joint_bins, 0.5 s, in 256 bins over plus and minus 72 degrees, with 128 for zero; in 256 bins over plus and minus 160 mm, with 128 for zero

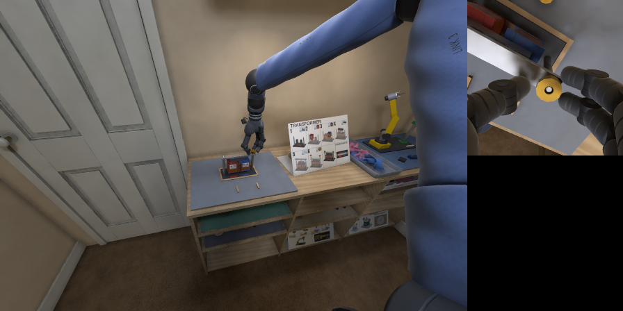R joints 133 27 -146 101 -51 30 -141, 799 -268 159, 0 0 -100, 45 -90 0, 30, tips 0 -27 176, 15 25 178, -15 26 178. Torso joints 599. Camera 142 -24 630, 79 -17 -59, -21 -98 0

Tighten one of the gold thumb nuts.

125 133 136 129 120 124 133 4 128 132 127 128 124 127 128 124 127 128
